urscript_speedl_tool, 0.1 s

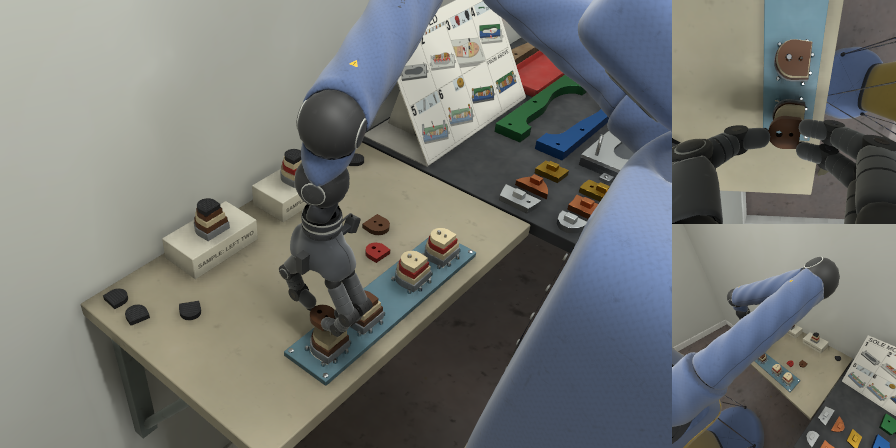R -14 878 856, 0 100 0, 74 0 -67, 32, tips 0 -28 159, 15 27 160, -15 26 161. Base. Camera 967, 1 63 78, 100 -1 0

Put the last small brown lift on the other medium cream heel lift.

speedl(in_tool([0.009, 0.012, 0.018, 0.00, 0.00, 0.00]), a=5)
rq_move(226)
set_thumb([0.000, 0.000, 0.000])
set_index([0.000, 0.000, 0.000])
set_middle([0.000, 0.000, 0.000])
set_base([0.000, 0.000, 0.00])
